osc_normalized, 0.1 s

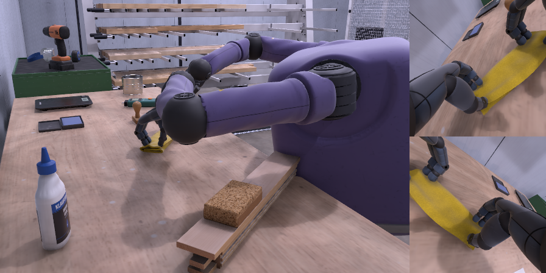R 586 26 27, -2 5 -100, 96 29 -1, 27, tips 17 20 105, 26 63 106, 7 63 106. L 557 183 28, 0 -5 -100, -100 -4 0, 27, tips 17 -21 105, 26 -63 106, 7 -63 106. Camera 45 1075 389, 35 -88 -32, -93 -37 0

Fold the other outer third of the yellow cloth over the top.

[-0.002, 0.002, 0.001, 0.000, 0.000, 0.000, 1.00, -0.005, -0.016, 0.010, 0.000, 0.000, 0.000, 0.000, 0.000, 0.000, 0.000, 0.000, 0.000, 0.000, 0.000, 0.000, 1.00, -0.006, 0.016, 0.008, 0.000, -0.015, 0.002, 0.000, 0.000, 0.000]
